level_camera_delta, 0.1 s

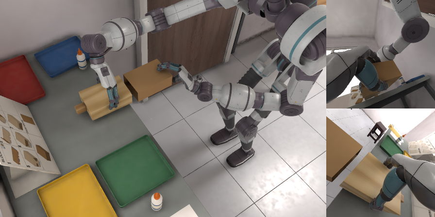R -231 1170 932, -19 98 -2, 53 9 -84, 119, tips 23 -16 149, 30 137 147, 6 136 153. L 34 1203 1100, -98 14 13, 14 99 -1, 67, tips 22 -14 153, 30 -102 154, 6 -103 155. Base. Camera 2030, 3 81 59, 100 -3 0

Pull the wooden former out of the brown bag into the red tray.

R500492500500500500498t497515502i500493502m500483502 L501500500500500500485t501481498i499512499m500508499 B500500500
